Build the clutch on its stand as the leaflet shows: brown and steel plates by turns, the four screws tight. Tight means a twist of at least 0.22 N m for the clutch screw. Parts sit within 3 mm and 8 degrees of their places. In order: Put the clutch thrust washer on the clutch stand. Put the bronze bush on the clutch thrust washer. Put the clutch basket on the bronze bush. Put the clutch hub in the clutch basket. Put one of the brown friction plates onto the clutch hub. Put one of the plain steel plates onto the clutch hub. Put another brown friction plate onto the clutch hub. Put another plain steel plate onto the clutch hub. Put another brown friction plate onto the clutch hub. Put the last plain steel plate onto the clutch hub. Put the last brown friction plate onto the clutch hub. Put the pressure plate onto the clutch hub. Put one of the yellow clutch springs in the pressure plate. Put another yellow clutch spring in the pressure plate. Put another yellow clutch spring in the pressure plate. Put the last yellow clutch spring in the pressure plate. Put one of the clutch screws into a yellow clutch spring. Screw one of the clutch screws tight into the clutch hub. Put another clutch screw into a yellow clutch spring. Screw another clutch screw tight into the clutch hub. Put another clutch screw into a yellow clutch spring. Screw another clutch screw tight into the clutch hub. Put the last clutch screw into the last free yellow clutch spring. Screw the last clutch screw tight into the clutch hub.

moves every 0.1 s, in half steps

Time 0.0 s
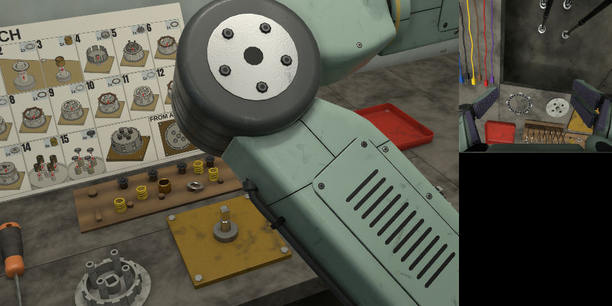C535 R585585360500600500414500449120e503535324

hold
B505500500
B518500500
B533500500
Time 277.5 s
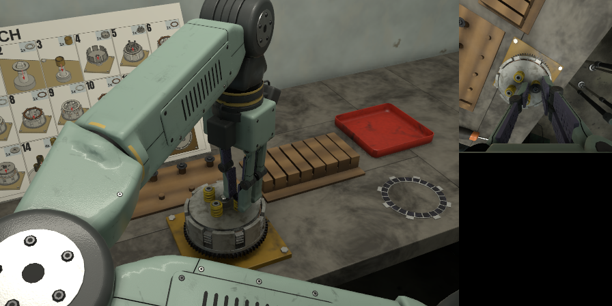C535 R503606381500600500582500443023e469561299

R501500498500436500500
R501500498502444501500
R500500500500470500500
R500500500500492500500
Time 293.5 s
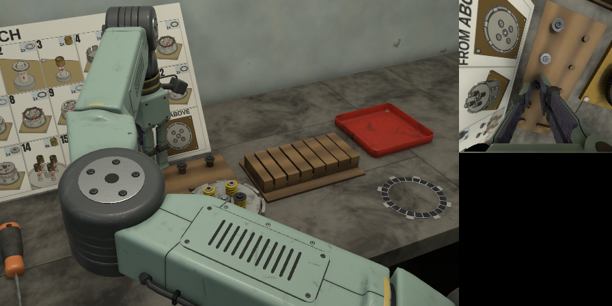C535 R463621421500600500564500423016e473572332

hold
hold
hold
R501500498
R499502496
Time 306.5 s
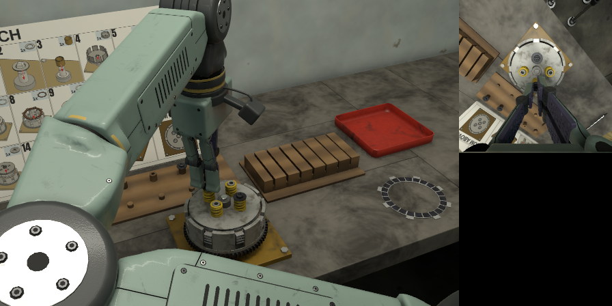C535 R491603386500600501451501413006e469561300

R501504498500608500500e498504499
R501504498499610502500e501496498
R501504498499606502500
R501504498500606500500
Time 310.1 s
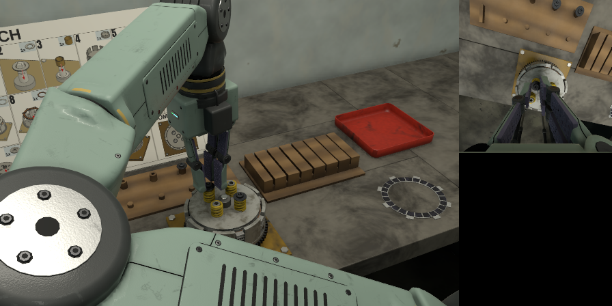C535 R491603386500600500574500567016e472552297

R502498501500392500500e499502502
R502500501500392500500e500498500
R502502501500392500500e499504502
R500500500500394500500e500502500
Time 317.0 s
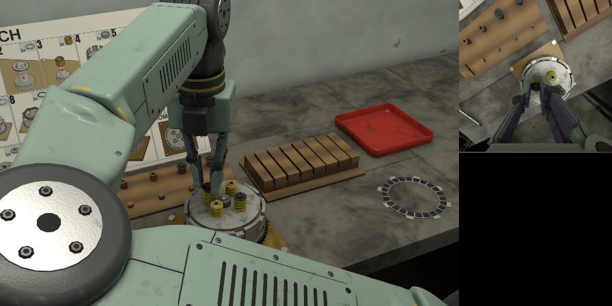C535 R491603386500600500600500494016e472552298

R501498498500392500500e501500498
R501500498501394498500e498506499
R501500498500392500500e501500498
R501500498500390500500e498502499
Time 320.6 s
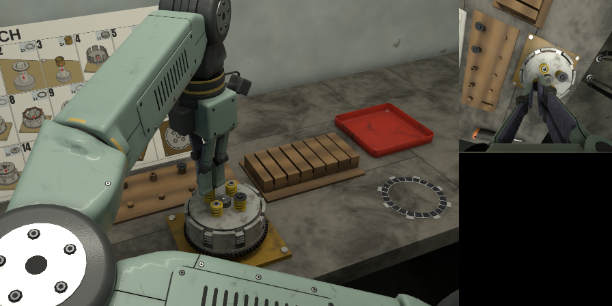C535 R491604386500600501562500422007e468562300

R502500501500608500500e502496501
R502500501499608502500e499506502
R500502500500608500500e500500500
R500502500500608500500
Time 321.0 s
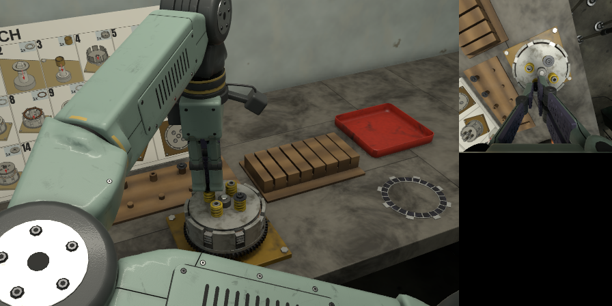C535 R491604386500600500487500401007e469561300

R500502500500608500500e501496496
R502502501500606500500e501496498
R501502498500608500500e501494496
R501502498502608501500e499498496
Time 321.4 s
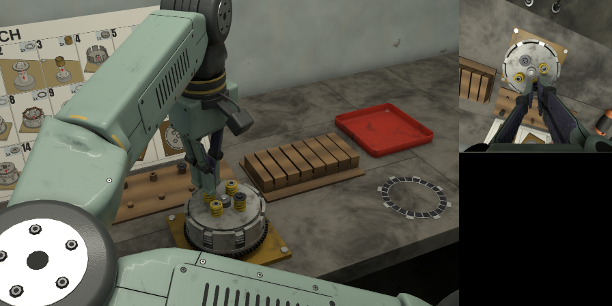C535 R491604386500600500420500440007e469561300

R501502498500606500500
R500502500500604500500
R500502500500588500500
R500500500500566500500
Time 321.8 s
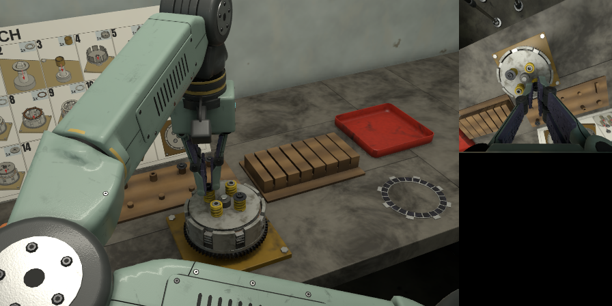C535 R491604386500600500400500505007e467565301

R500500500500538500500
hold
hold
hold
R500500500500498500509
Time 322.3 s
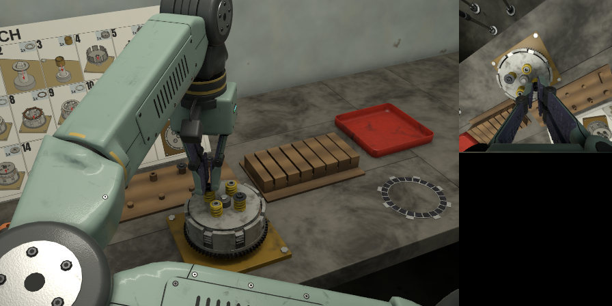C535 R491604386500600500401500516007e467567302

R500498500
R500496500500500500500
R500496500500496500500
R500498500500476500500
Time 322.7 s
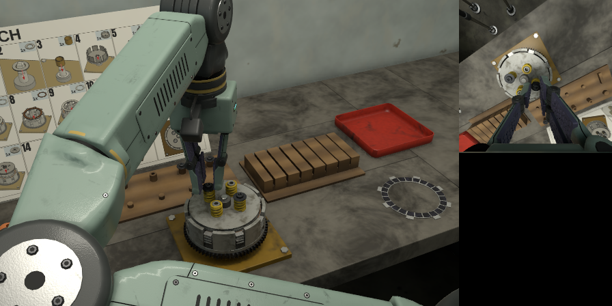C535 R491603386500600500401500515016e467566302

R499500502500450500500
R499500502500424500500e508472490
R500500500500404500500
R498498499500394500500
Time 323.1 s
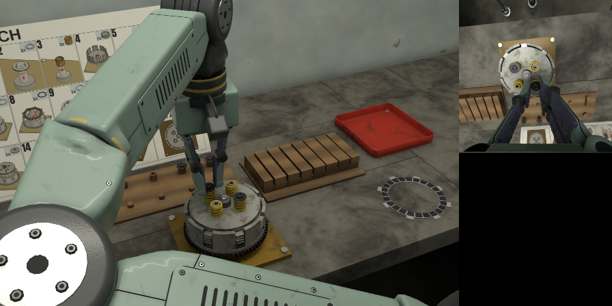C535 R491603386500600500407500463016e469561300

R498498499500392500500
R500498500500394500500
R500500500500394500500e515458488
R500500500501394498500e507476492
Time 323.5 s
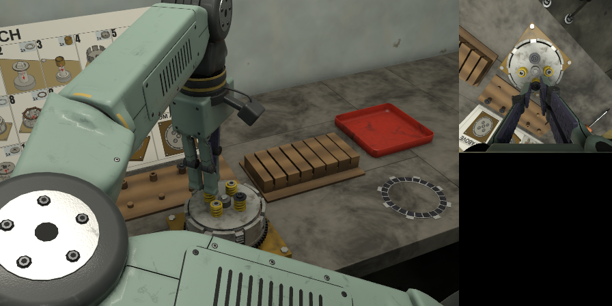C535 R491603386500600500462500407016e472553299

R500500500501394498500e502494494
R500502500500394500500e499506497
R498500499500392500500e501502498
R500500500500392500500e498504499
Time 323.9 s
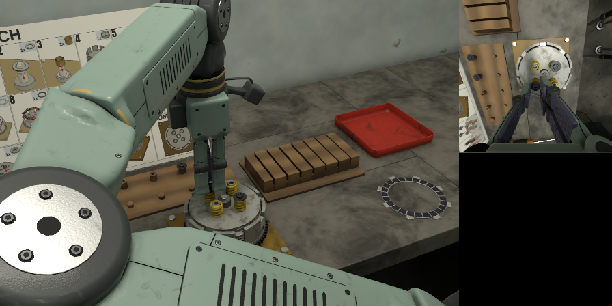C535 R491603386500600500540500408016e472552298

R500500500500394500500e500500500
R500500500500394500500e503492499
R500500500500392500500e500498500
R500500500500390500500e500498500
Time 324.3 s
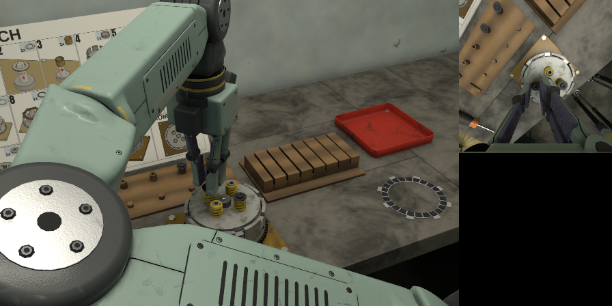C535 R491603386500600500594500465016e472552298

R500500500500394500500e498504499
R501498498500394500500e501500498
R501500498500394500500e498504499
R500500500500394500500e501500498
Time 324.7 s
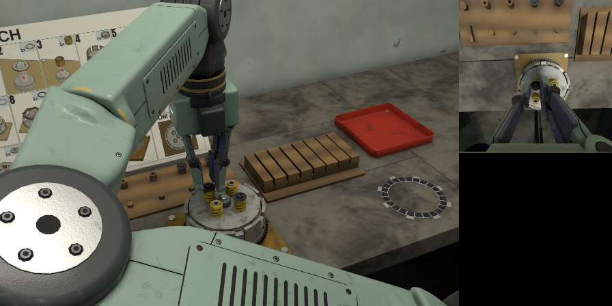C535 R491603386500600500590500543016e472552298

R500500500500394500500e498504499
R501500498500394500500e501500498
R502500501501392498500e498504499
R500500500501392498500e503492499
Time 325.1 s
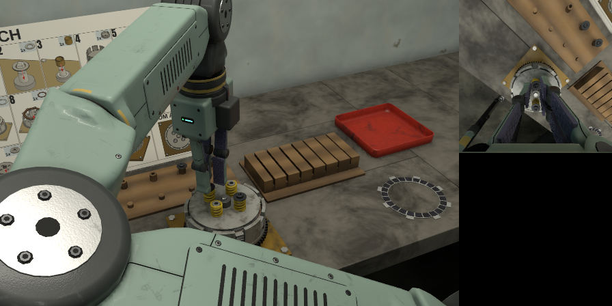C535 R491603386500600500534500594016e472553298

R500500500500394500500e500500500
R501500498500412500500e499502502
R502500501500436500500
R500502500500464500500
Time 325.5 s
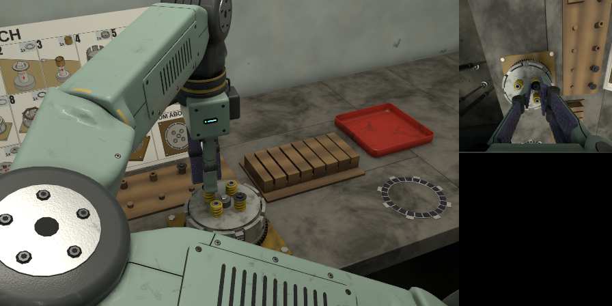C535 R491603386500600501469499595016e472551297

R500504500500488500491
R498506499
hold
R500504500
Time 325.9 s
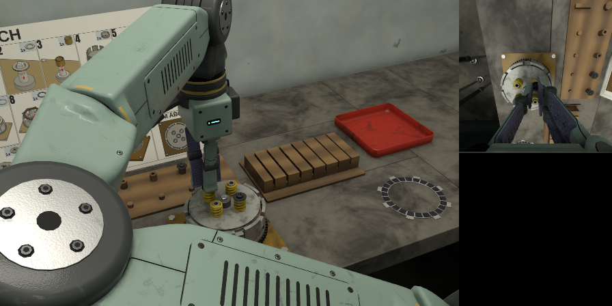C535 R491604386500600501464499593008e472551297

hold
R500502500498500499497
hold
R500502500500502500500
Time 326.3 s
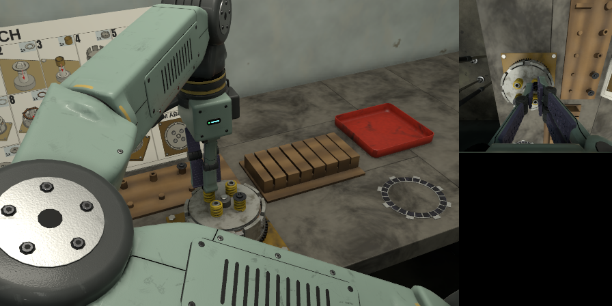C535 R491604386500600500464500593007e472551298

hold
hold
R500502500500524500500
R500502500500552500500
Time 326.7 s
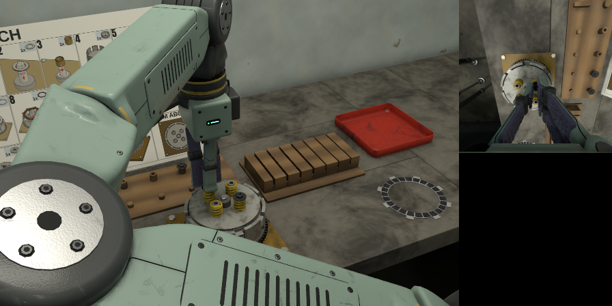C535 R491604386500600500470499595006e472552297

R500502500500580500500
R500502500500598500500
R500502500500608500500e485546512
R499502502500608500500
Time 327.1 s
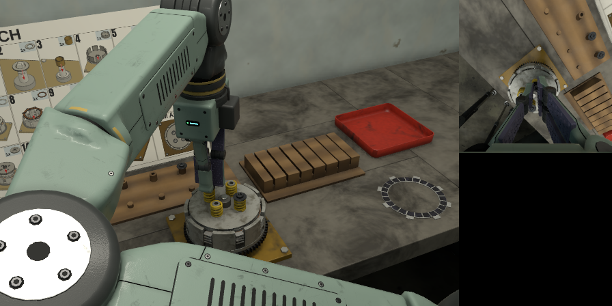C535 R491604386500600501536499593006e469559299

R499502502500608500500e496512505
R499502502500610500500
R500502500500608500500e497510503
R499502502500608500500e502496501
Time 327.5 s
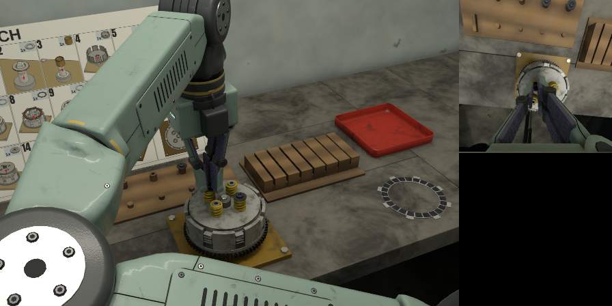C535 R491604386500600501592499538006e468562300

R500504500499606502500
R500504500499608502500e503496499
R500502500500608500500e500498500
R502502501500610500500e500496500
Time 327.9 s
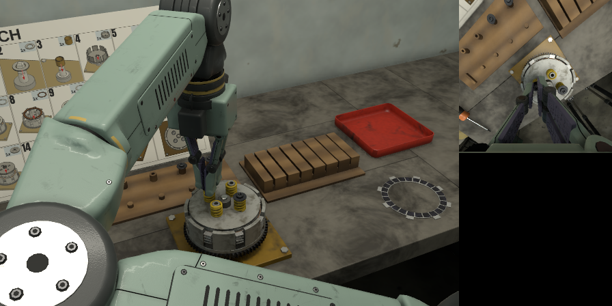C535 R491604386500600501592500461006e469561300

R502502501500608500500e500498500
R502502501500606500500
R500502500500608500500e500500500
R500502500500608500500
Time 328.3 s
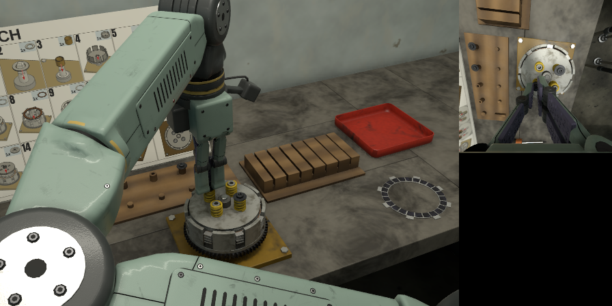C535 R491604386501600501537501407006e468562300

R501502498499608502500e503496499
R503502499499608502500e503494499
R503502499499608502500e500500500
R501502498500608500500e501496498
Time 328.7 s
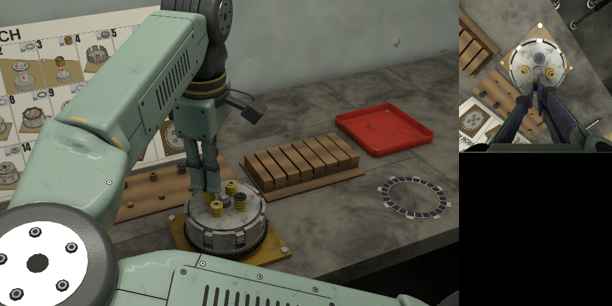C535 R491604386500600501458500409006e469562300

R501502498500606500500
R501502498500608500500e500502500
R501502498500608500500e500496500
R501502498499602502500
